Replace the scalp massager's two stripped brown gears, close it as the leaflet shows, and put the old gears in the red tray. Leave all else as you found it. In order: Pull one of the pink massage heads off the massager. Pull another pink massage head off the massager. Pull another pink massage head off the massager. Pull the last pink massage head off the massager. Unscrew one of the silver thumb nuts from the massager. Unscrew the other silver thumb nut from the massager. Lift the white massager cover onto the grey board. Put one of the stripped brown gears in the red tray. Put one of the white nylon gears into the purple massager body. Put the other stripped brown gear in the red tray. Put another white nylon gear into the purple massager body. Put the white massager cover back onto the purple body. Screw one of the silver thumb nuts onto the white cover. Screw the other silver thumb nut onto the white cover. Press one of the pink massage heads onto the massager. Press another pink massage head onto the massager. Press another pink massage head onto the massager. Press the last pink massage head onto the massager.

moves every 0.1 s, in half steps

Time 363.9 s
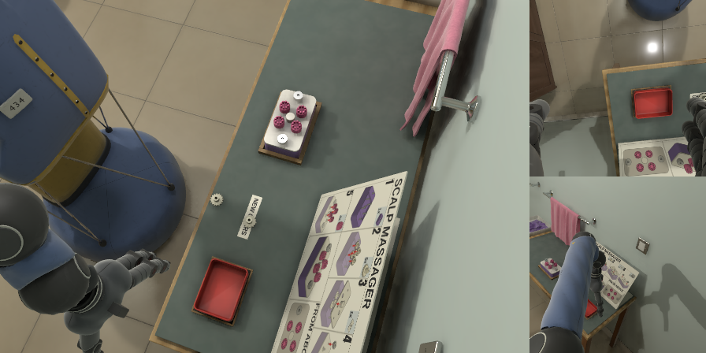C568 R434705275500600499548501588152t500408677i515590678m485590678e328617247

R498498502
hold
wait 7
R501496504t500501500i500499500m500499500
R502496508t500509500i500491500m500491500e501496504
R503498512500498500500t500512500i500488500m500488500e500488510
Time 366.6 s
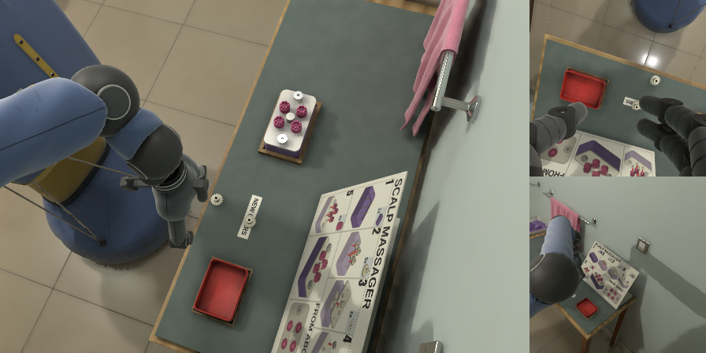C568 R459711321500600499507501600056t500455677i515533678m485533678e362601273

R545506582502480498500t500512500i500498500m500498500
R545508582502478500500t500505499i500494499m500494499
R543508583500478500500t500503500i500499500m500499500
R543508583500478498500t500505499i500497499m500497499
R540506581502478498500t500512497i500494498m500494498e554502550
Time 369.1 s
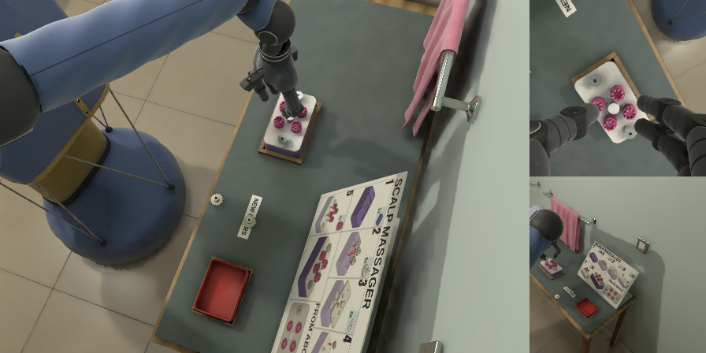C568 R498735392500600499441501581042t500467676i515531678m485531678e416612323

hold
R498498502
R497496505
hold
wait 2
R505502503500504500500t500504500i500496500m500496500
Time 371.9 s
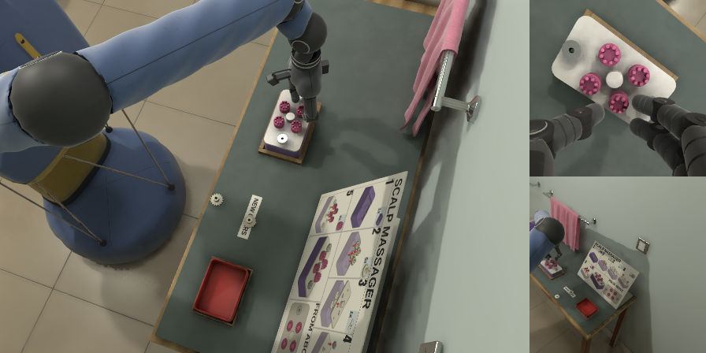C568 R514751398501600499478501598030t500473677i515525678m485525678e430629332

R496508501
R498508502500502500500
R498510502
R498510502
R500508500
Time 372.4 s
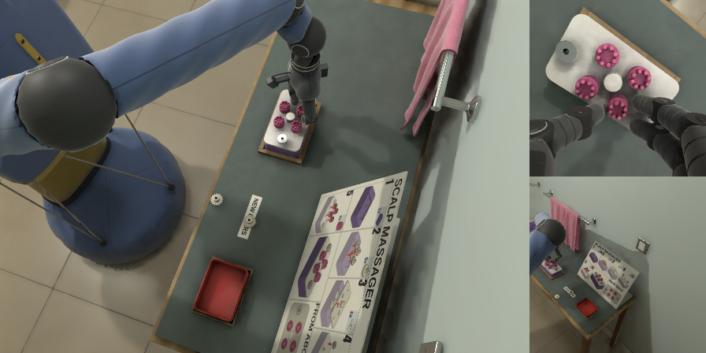C568 R513754398501600499479501598030t500473677i515525678m485525678e431631331

R500508500
R498510500
R498510502
R498508502
R498506502
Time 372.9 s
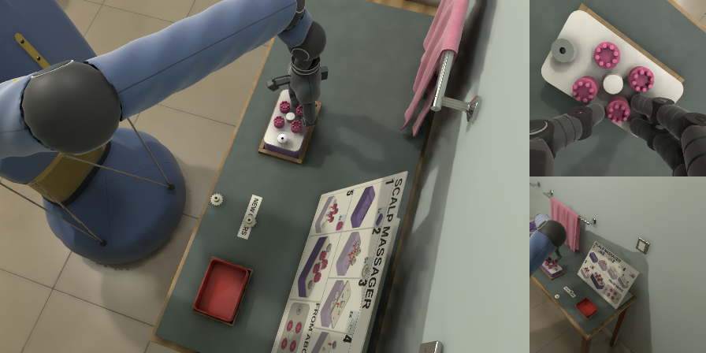C568 R513756398501600499479501598029t500473677i515524678m485525678e432632331

R498506500
hold
R498496502i500502501
hold
Ri500503500
Ri500503500
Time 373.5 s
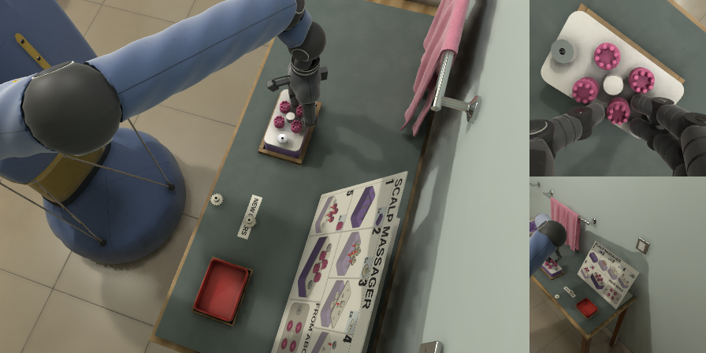C568 R513757398501600499479501598029t500473677i515525678m485525678e432632331

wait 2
Ri500503501
Rt500501500i500501501m500499500
R500500502t500504499i500498500m500496499
Rt500508498i500495499m500494499
R498502500t500500501i500499500m500499500
Rt500498501
R498500502t500497501
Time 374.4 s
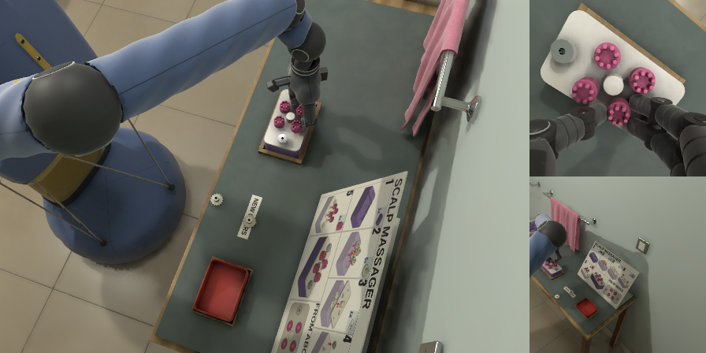C568 R513757398501600499479501598024t500477676i515523678m485522678e432633331

hold
Rm500501500
Rt500497500
Rt500497501i500502501
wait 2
Rt500504500i500496500m500496500
Rt500505500i500495500
Rt500506500m500496500
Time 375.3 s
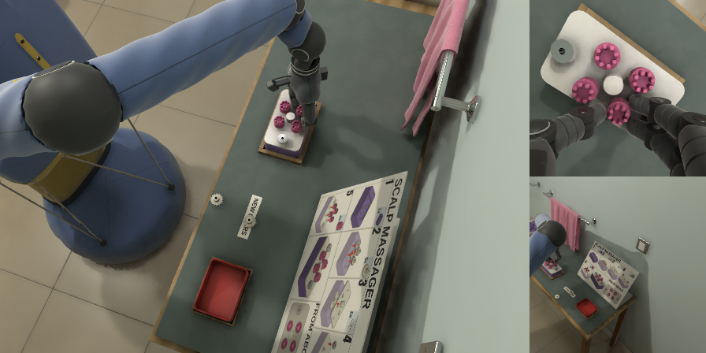C568 R514757398501600499479501598022t500477677i515520678m485521678e432633331

Rt500501500i500499500m500496500
Ri500501500m500496500
Rm500496500
Rt500499500m500496500
Rm500496500
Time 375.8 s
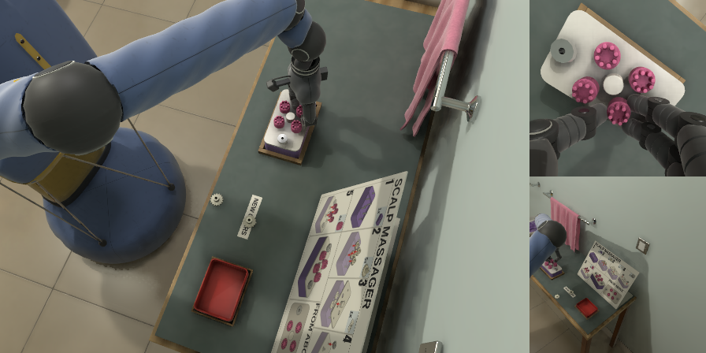C568 R513757398501600499479501598017t500478677i515520678m485515678e432633331

Rm500496500
Rm500496500
Rm500496500
Rm500496500
Rt500501500i500499500m500499500
Rt500507498i500496499m500497498
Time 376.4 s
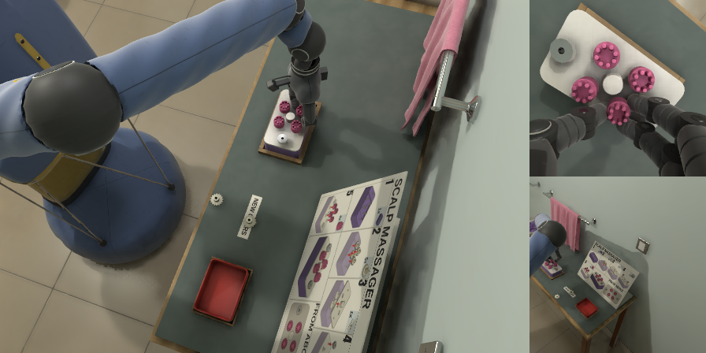C568 R513757398501600499479501598015t500478677i515520678m485509678e432633331

Rt500512496i500491498m500493497
Rt500514495i500490497m500491496
Rm500493497
Rt500511496i500491497
Ri500490497m500498500
hold
hold
R498498502
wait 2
R498496502
R498494502
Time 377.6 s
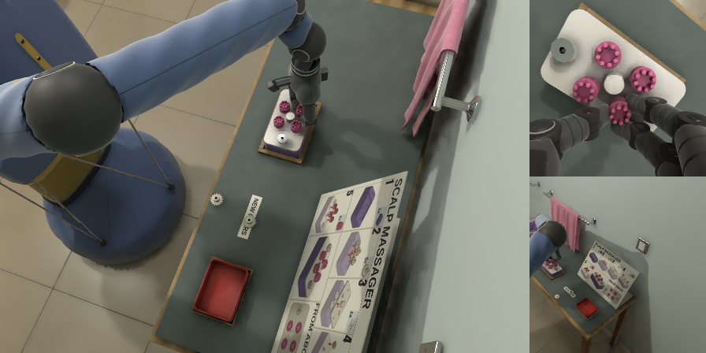C568 R514757398500600499479501598004t500483675i515517677m485503676e432633331

R498492502
R498490502t500511496i500489496m500497499
R498490502
R498490502
R498490502i500487495
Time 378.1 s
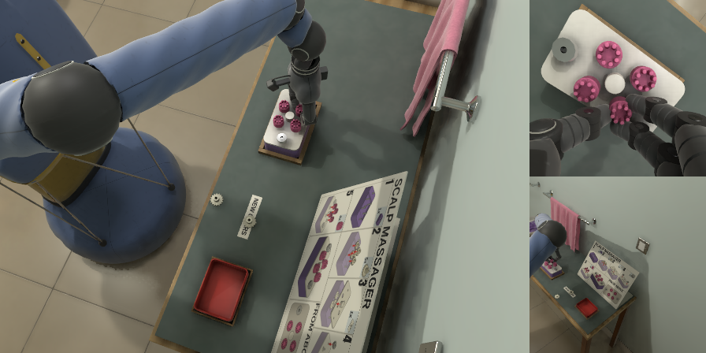C568 R513756398501600499479501598004t500484675i515517678m485502675e432632331

R498490502
R498490502
R500490502
hold
hold
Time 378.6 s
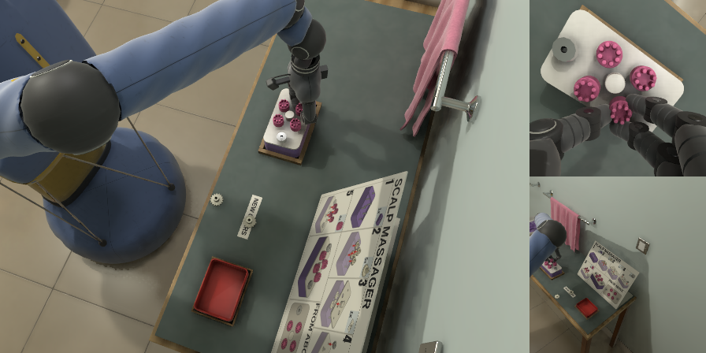C568 R513755398501600499479501598003t500484675i515517678m485501675e432632331

hold
R498492500t500511496i500486495m500499500
hold
hold
R500494502
hold
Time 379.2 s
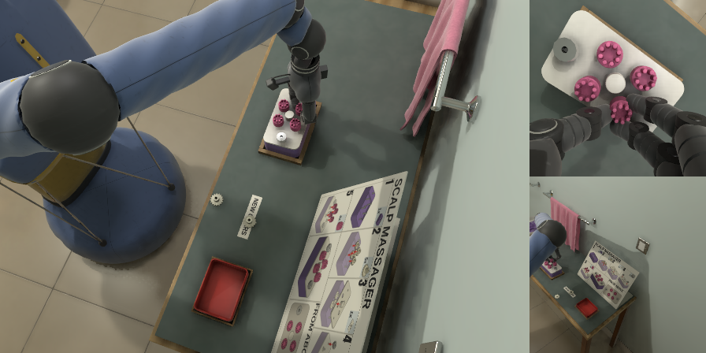C568 R513755398501600499479501598003t500484676i515518678m485502676e432632331

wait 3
Ri500485494
hold
hold
R498496502
hold
R498498502m500500501
R498500502
R498502502
hold
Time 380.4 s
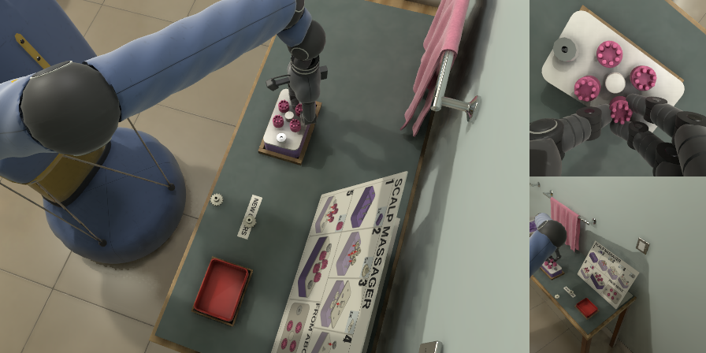C568 R513756398501600499479501598003t500484676i515518678m485502677e432632331

R500500502
hold
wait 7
R498498502
R498500500500498500500
R498500500500494500500
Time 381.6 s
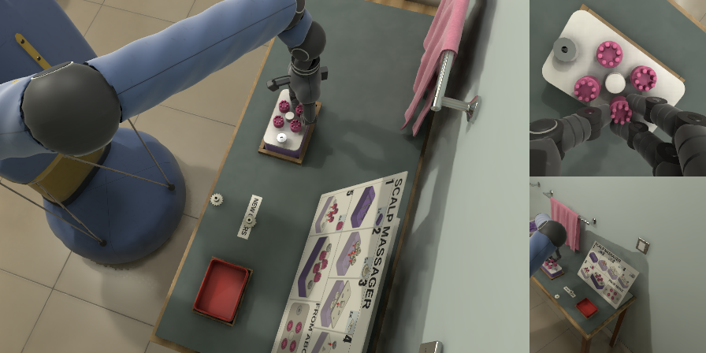C568 R514756398501600499478501598003t500484676i515518678m485502677e432632331

R498498500500490500500i500484494m500500499
R497496503500486500500
R497496503500486500500
R497494503500486500500
R497494503500486500500
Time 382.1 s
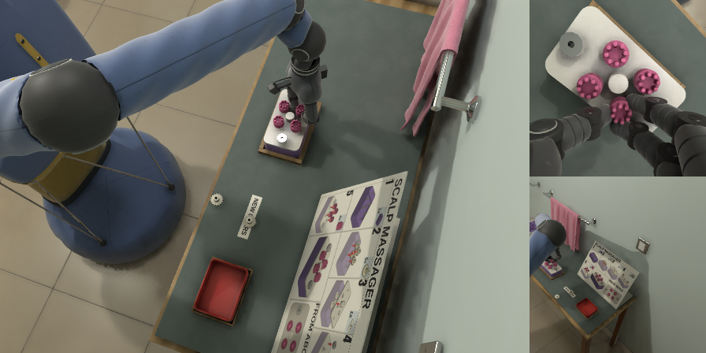C568 R513756398501600499467501595003t500484676i515518678m485502676e432631331

R498494500500486500500
R498494500500486500500
hold
hold
hold
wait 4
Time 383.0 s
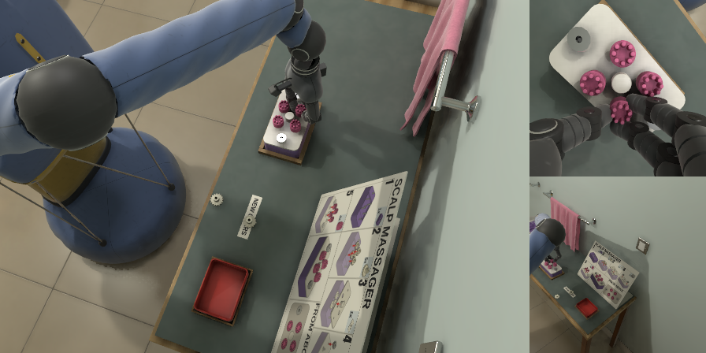C568 R513756398501600500459501591003t500484676i515518678m485502676e431630332

R498496502t500508497i500487494m500503501
R498498502t500506498i500488495m500504502
R498500502t500505498i500490496m500504502
Rt500504498i500491496
R498498500500498500500i500492497
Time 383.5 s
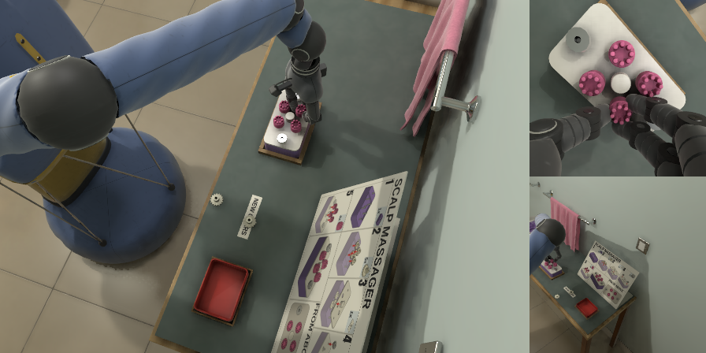C568 R514756398501600500459501591005t500483676i515518678m485504677e431631332

Rt500504499
hold
R496498501t500503499i500493498m500503501
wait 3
R498498500498504500500
R498498500498512500500
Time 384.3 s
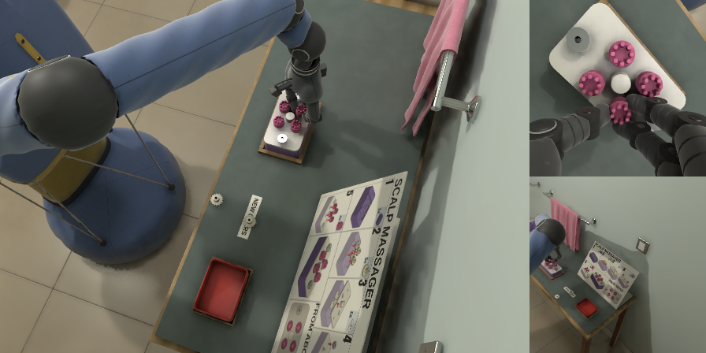C568 R514756398501600499460501592006t500483676i515518678m485505677e432631332

R498496500500518500500
R498496500500518500500e503506497
R498494500500518500500
R498494500500516500500
R498494500500514500500
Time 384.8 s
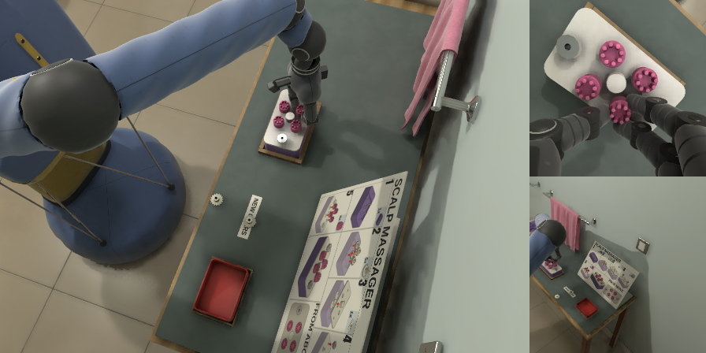C568 R514756398501600499474501597007t500482676i515518678m485505677e432632331

R498494500500514500500
R498492500500514500500
R498492500500512500500
R498492500500508500500
hold
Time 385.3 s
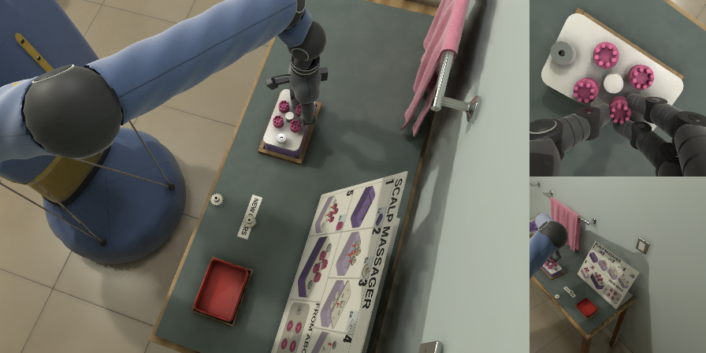C568 R513756398500600499485501599007t500482676i515518678m485505677e432633330

hold
R500494502
hold
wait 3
R498498500
R498500500t500503499m500500499
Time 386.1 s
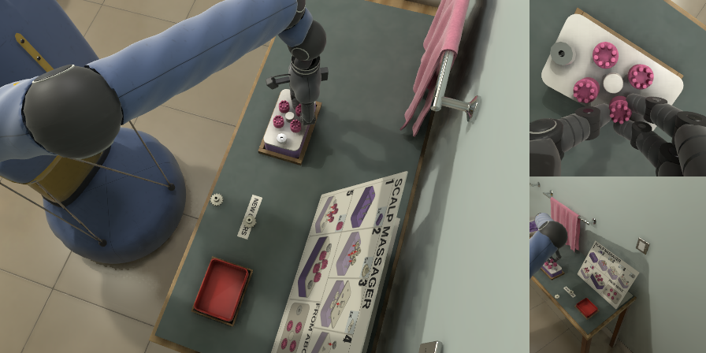C568 R513756398500600499485501599007t500482676i515518678m485506678e432633330

R498502502
R498502502
hold
hold
hold
R498498502500498500500t500502500i500497499
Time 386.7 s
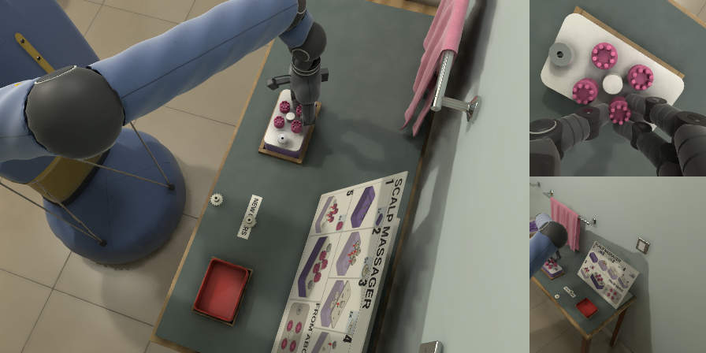C568 R514756398500600499485501599007t500482677i515517678m485505677e433634330

R498498502500494500500t500501500i500499500
R498498502500492500500t500499500i500502500m500502500
R500498502500490500500t500497500i500503500m500503500
R501498504500488500500t500496499i500504499m500505500
R501498504500486500500t500493500i500507500m500514501
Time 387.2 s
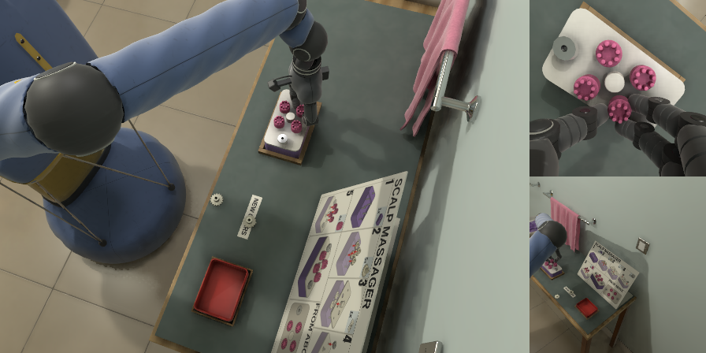C568 R514756398500600499476501597014t500478676i515521678m485509676e433633331

R500498502500488500500t500497500m500515501
R500500502i500501500
R500500502500498500500m500506501
Ri500498500
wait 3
R498500500
hold
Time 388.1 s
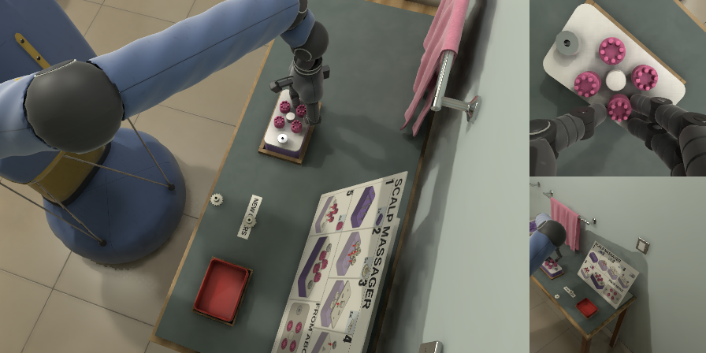C568 R515757399500600499472501596025t500476677i515523678m485523678e433633332

R498502500
hold
R498502502
R498504502t500499500
hold
hold
Ri500501500
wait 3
Rt500511498i500489496
Rt500512497
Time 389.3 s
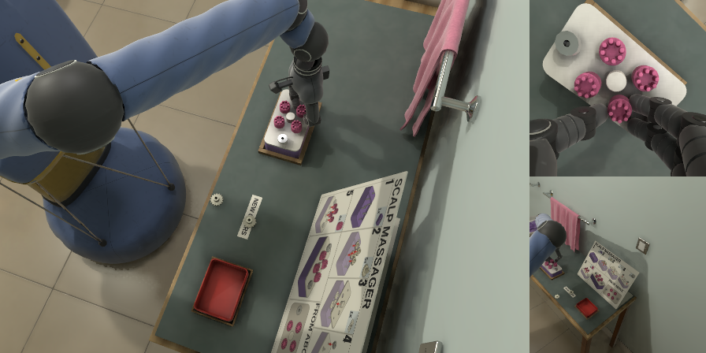C568 R514757399500600499472501596019t500480676i515521677m485522678e433633332

Rt500510498
Rt500506499m500502501
Ri499491497
Ri499490497
Ri499490497m500502501
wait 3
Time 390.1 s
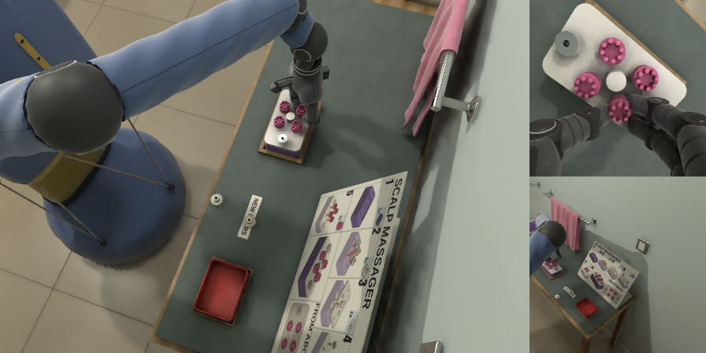C568 R514757399500600499472501596015t500483676i515518677m485522678e433633331

Rt500505499i500493498
Rt500504499i500494498
Ri499495498
Ri500493497
hold
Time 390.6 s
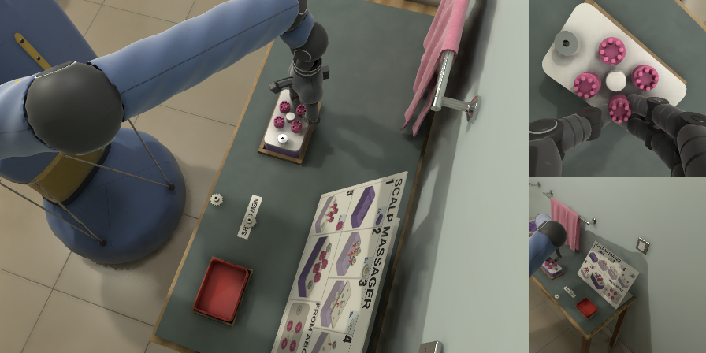C568 R514757399500600500472500596014t500484676i515518676m485522678e433633331

hold
R498502502497500503500
R498502502495500505500e505500534
R500502502493500508500t500504499
R500502502493500508500i500494498
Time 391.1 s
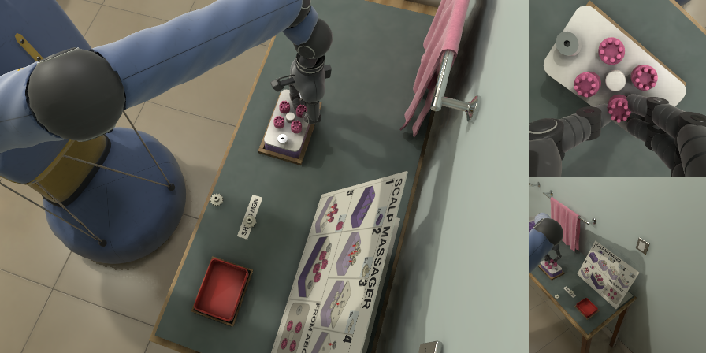C568 R514757399497600497472502596014t500484676i515517676m485522677e433632336

R500502502493500508500
R500502502493500508500m500502501
R500502500493500508500
R498502502493500508500
Rm500503502
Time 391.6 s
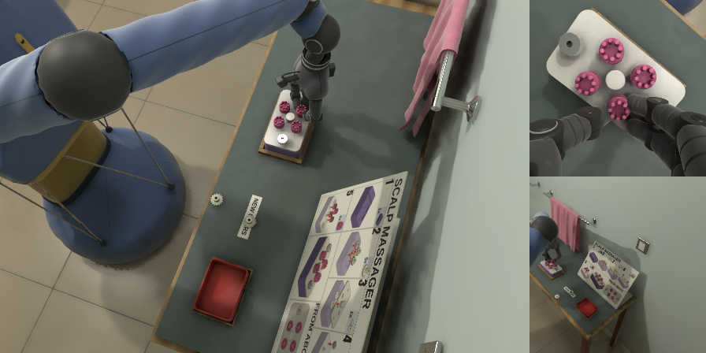C568 R515757399491599493472504596013t500483677i515517676m485521676e435633343

hold
hold
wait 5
Rm500505503
Rt500523490i500484493
Rt500523489m500505502
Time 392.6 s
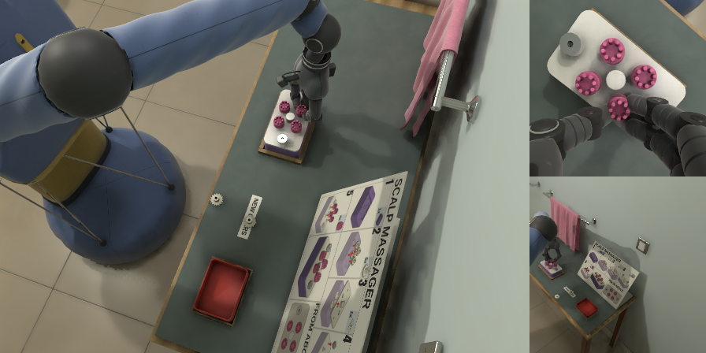C568 R515757399491599493472504596011t500486676i515518676m485520676e435633344

hold
Rt500519490i500482492
Rm500503502
Rt500518491
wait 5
Re514522497
Re518534488
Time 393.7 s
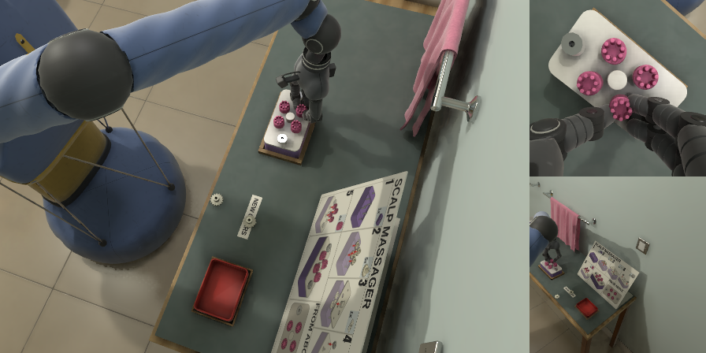C568 R515757398491599493472504596011t500487675i515519677m485521676e435634343

Re518536488
R498502502497500503500
R499500504495500505500
R499500504493500508500e506502548
R499502504494500510500
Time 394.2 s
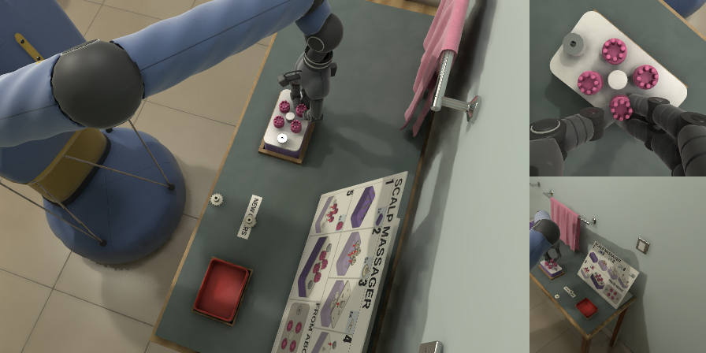C568 R515757399489599491471505596010t500487675i515519677m485521676e437637344

R499502504493500508500
R498500502492500508500
R498500502492500508500
R498502502493500508500
R498502502495500507500
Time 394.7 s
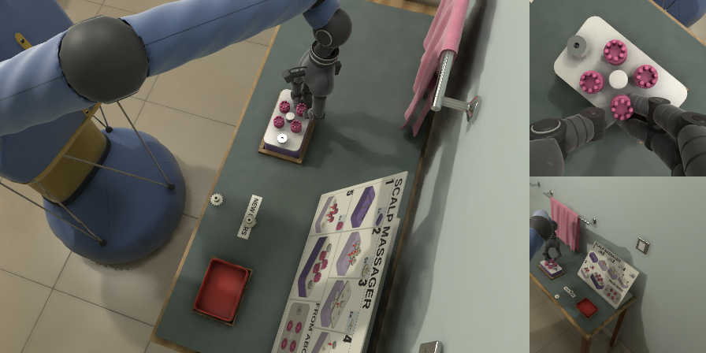C568 R515756399483598487471507595009t500488675i515520677m485521676e438638354

hold
hold
hold
hold
hold
R497502503
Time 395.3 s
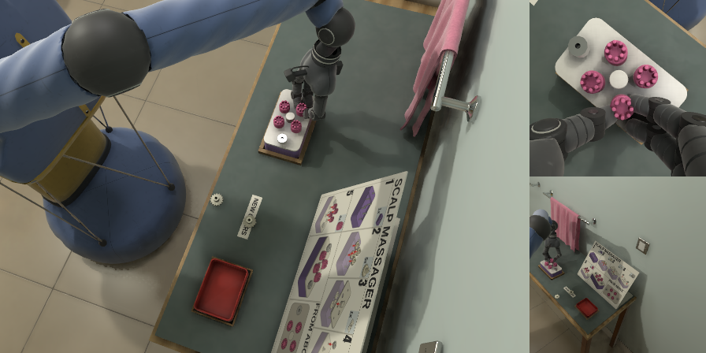C568 R515756399481597486471508595009t500489674i515520677m485520676e438638356

R497500503
R497500503498500500500
R497498503
hold
R497496503
hold
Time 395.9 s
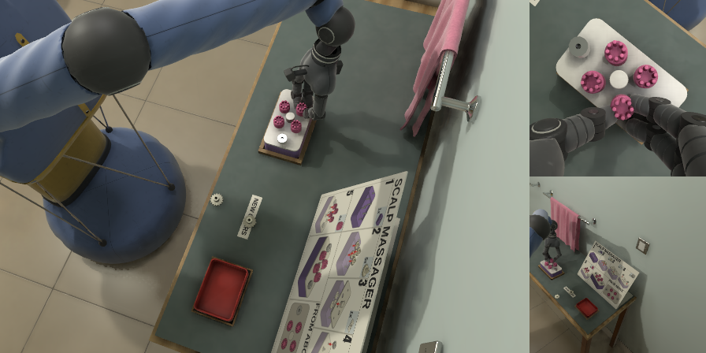C568 R515756399481597486471508595009t500489674i515520677m485521677e438638357

R497496503
R497496503m500502501
hold
Rm499500500
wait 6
R496496501
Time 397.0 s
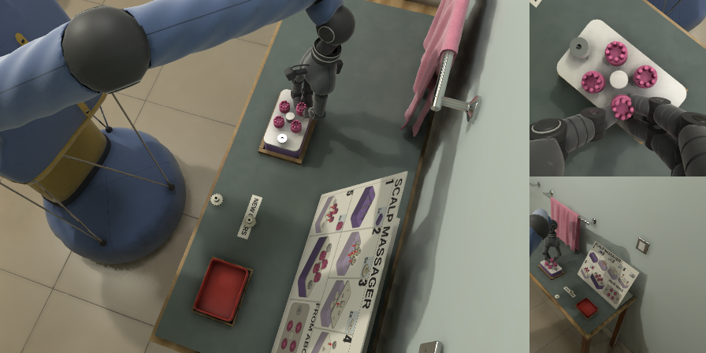C568 R515756399481597485471509595010t500489674i515520677m485522677e438638357

R498492500
R498488500
R498484500
R498484500
R498486500
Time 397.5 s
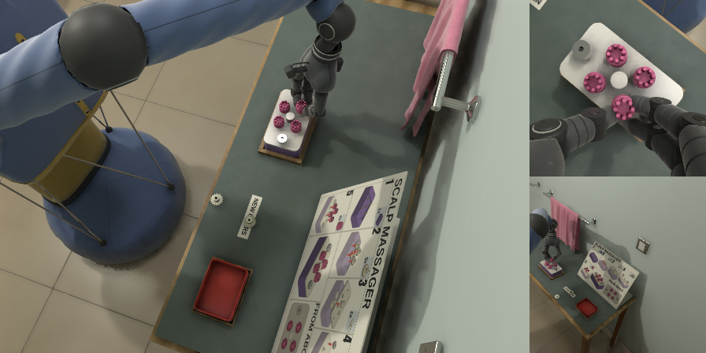C568 R515753399481597485471509595009t500490674i515521677m485522677e438636358

R498486500
R498486498e504506501
R498486500
R498486500
R498488500
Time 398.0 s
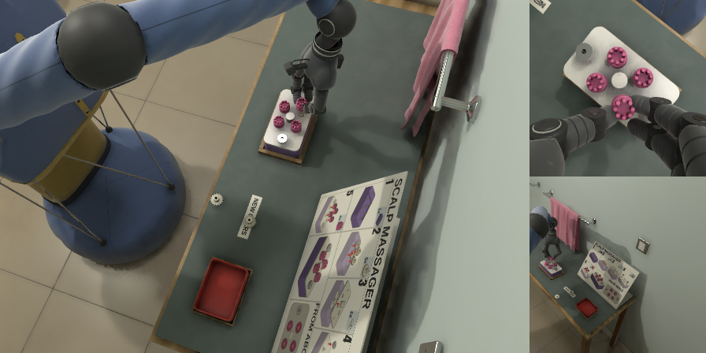C568 R515750399481597485471508595009t500490674i515521677m485522677e437636358

R498492500
hold
hold
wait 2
R496496499
hold
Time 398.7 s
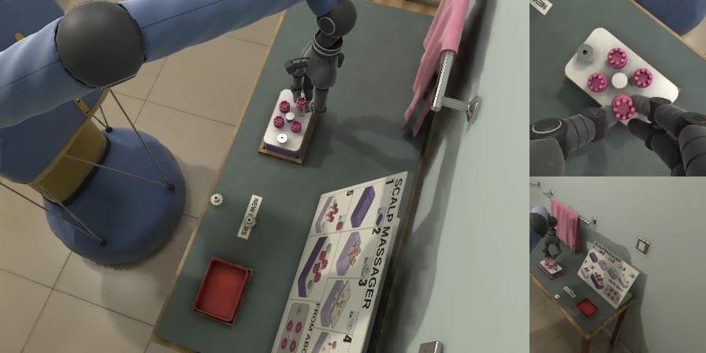C568 R515749399481597485471509595009t500490674i515521677m485522677e437635358

hold
R498498498
hold
hold
R499494504e507512503
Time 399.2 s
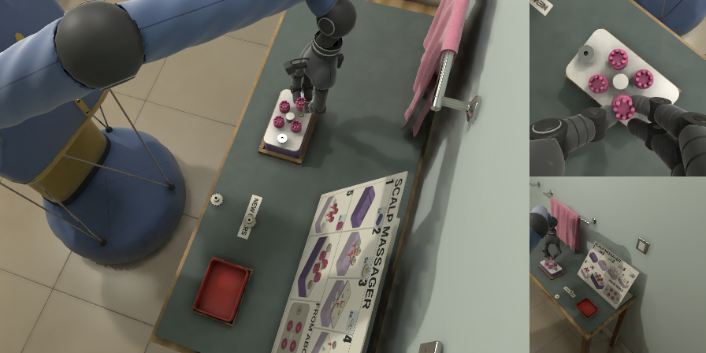C568 R515749398481597485471509595009t500490674i515521677m485522677e437635357

R500492508
R503488516
R505484523502500498500e508516508
R510484535505500493500
R515488540506500490500
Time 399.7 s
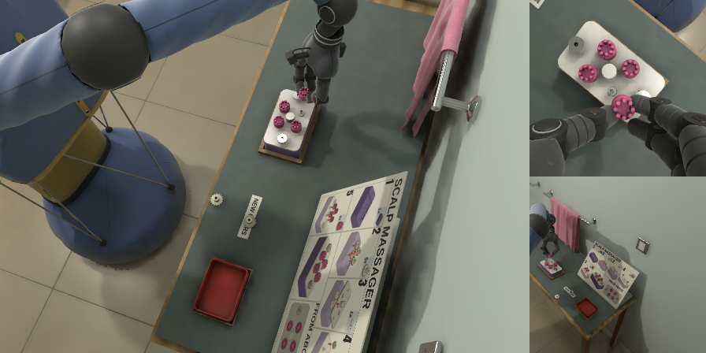C568 R517746404484598487471507595009t500490674i515521677m485522677e438637358

R518492545506500490500
R519496551506500490500
R521498551508500490500
R521500551508500490500
R521504549508500488500
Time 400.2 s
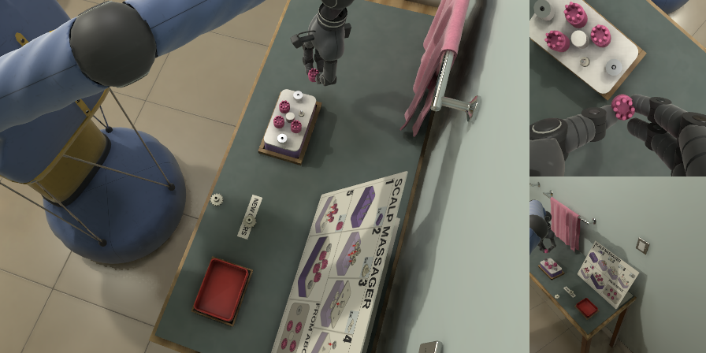C568 R524747418492599493471504596009t500490674i515521677m485522677e439640361

R520514547508500488500e515534493
R514526538508500488500
R510540528508500490500e515530474
R506546519507500492500
R503550512
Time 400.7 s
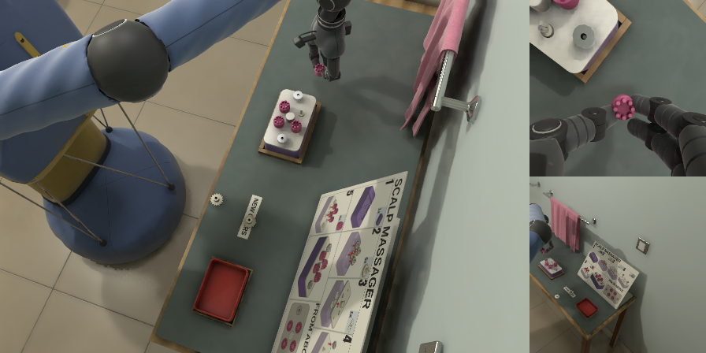C568 R528756426500600499472501596009t500490674i515521677m485522677e443647359

R502552508502500498500
R504548507
R501540506e513542495
R499530504e514546491
R498520502
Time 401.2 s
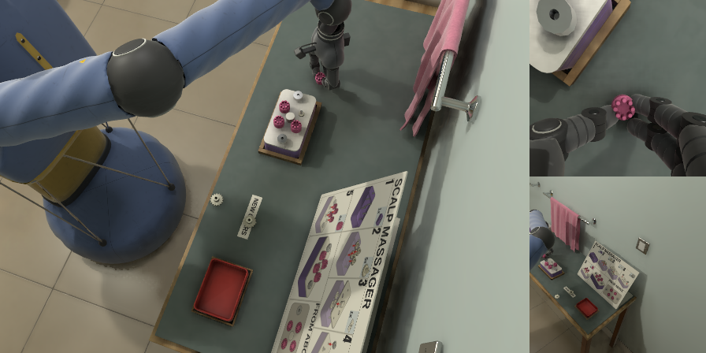C568 R529768428500600499472501596009t500490674i515521677m485522677e446657358

R498510502e509526496
hold
R498500500
hold
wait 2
R498498498
